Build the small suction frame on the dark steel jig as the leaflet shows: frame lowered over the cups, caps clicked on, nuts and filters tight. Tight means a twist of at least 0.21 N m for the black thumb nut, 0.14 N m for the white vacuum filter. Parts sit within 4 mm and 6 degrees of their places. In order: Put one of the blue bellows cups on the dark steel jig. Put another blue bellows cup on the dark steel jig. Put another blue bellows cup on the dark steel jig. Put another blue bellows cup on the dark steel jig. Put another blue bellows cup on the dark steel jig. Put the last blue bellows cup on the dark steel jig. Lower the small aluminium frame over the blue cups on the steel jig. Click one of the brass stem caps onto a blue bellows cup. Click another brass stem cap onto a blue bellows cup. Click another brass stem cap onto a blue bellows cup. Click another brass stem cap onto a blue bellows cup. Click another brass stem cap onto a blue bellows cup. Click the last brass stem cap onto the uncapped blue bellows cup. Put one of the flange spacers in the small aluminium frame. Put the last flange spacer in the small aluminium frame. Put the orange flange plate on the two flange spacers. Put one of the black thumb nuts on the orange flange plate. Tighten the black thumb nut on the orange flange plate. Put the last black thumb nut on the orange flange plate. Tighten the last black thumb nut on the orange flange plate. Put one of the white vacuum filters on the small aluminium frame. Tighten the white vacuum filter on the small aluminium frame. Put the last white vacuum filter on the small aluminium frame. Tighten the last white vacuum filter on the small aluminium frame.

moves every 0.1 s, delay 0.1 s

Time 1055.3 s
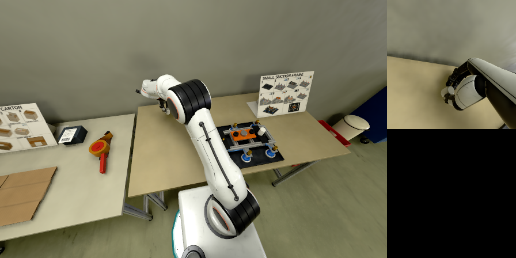C551 R451664432500600500538500592022t522544676i534587678m509588678r486560580l469560572e498558322

B493501500
B479502499
B464502499
B457503499
B460503499
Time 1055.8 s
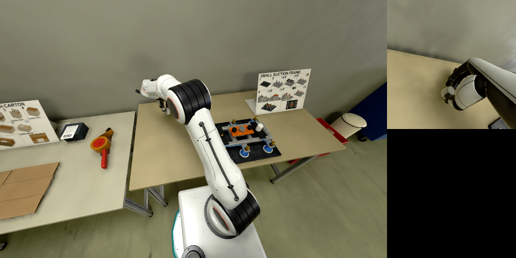C551 R451664431500600500538500592022t522544676i534587678m509588678r485561579l469560572e498557324

B473502499
B488501500
hold
R501500501
hold
